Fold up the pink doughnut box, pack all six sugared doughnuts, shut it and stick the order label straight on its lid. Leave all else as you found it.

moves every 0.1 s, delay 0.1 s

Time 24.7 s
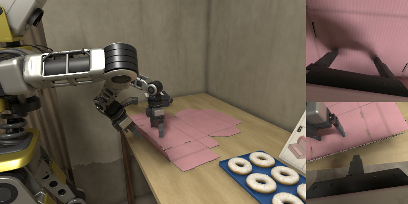C518 R483602451551583522541500409000e481516383 L501615487500600500532500405110e438538515

R523508471497498508500e498504458
R522508472496498508500e496510458
R521508473496497507500e495508464
R521508473496497507500e493506468
R521508473496498507500e494502475
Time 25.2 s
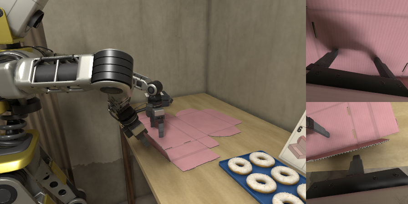C518 R494606436538590519545500410000e478518363 L501615487500600500532500405110e438538516

R521508475496498507500e494505480
R526500485e496503487
R528496495e498503495
R527493509
R523494517
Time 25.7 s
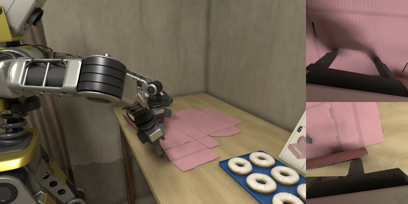C518 R507607427531594516546500411000e476520358 L501615487500600500532500405110e438539516

R516494523
R509495526500500500500
R501494527
R496493528
R494492529
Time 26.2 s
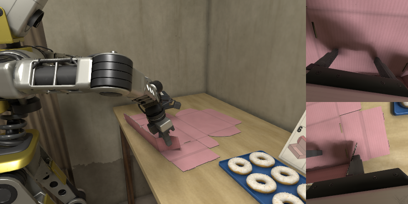C518 R512604439531594516547500412000e480519370 L501615487500600500532500405110e438539516

R494493528500500500500
R488496523
R482501515
R480505509
R481507504
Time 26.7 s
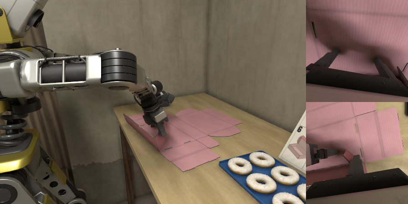C518 R506602451531594516546500411000e481519378 L501615487500600500532500405110e438539516

R484507501
R488506499
R494503499
hold
hold
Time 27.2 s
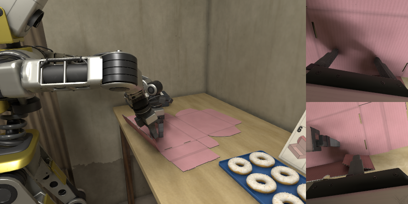C518 R500604452531594516547500411000e481520378 L501615487500600500532500405110e438539516

hold
hold
R501501500
hold
hold
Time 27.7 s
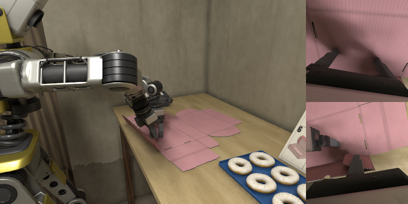C518 R500604452531594516547500412000e481520378 L501615487500600500532500405110e438539516

R509496500e500495501
R519491500
R524487496
R523487488
R516489477
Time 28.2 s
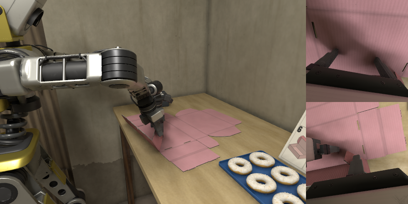C518 R507600450531594516547500411000e480517376 L501615487500600500532500405110e438538515

R508492469499500501515
R505493476497503504500
R506490489496505508516
R507488497495506510500 L500499501
R507489498494506511515 L501494501
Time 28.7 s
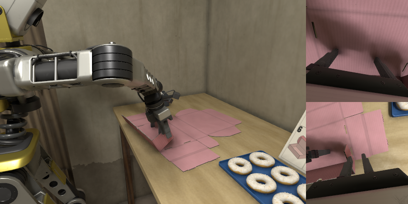C518 R512594439524597511542500409031e479514370 L501615487500600500532500405110e438538516

R509491505494505511500 L501488501
R510493515495505511515 L501486500
R511495520495505511500 L500492501
R511496519496505510500
R507498512
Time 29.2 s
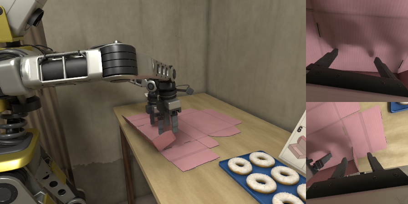C518 R517590445503600501533500406060e481517386 L501611488500600500532500405110e438536517

hold
R500500500500500500500 L500499499
hold
hold
hold
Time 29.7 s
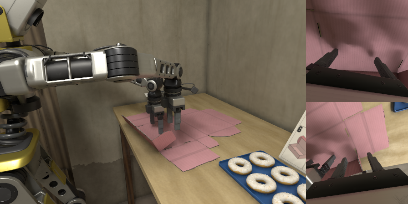C518 R518590447500600500532500405060e481517388 L501611487500600500532500405110e438536517

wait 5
R500500499 L499500501500499500500 B500500498
R500500497 L498500502 B501500496
R500500496500501500500 L498500503 B502500493
R501500495 L497500504500499500500 B502500491
R501500495500501500500 L496501505 B502500489
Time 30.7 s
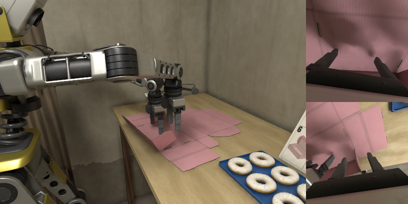C518 R519590444500600500530500405060e481517384 L502611487500600500531500405110e440536518

R501500495500501500500 L494500506500498500500 B502500487
R501500495500501500500 L493500507500498500500 B503500485
R500500495500501500500 L492500510500498500500 B503500483
R500500496500501500500 L491500511500497500500 B504500481
R500500496 L489500512500496500500e493495516 B504500480
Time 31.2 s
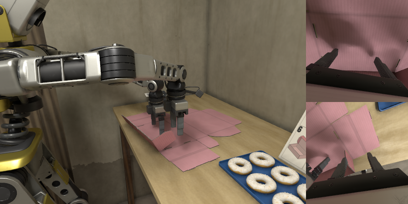C518 R520590434500600500523500403060e479517376 L502611485500600500529500404110e443535521

R501500496500501500500 L489500513500497500500 B504500479
R500500497 L488500515500497501500 B504500478
R500499498 L487500516500496501500 B504500477
R500500498 L487501517500495500500 B505500476
R500500498 L487501518500495500500 B505500476
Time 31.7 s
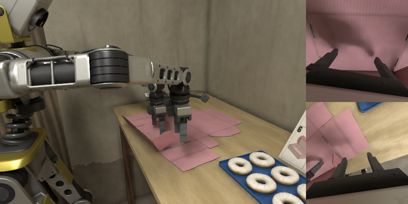C518 R522590421500600500514500401060e476517367 L503611483500600500528500404110e449534525

L487500518500496500500 B505500476
R500501499500501500500 L486500518500496500500 B504500476
L486500518500495500500 B504499476
L486500518500495501500 B504499477
R500500501 L487500518500495501500e488494517 B504500478
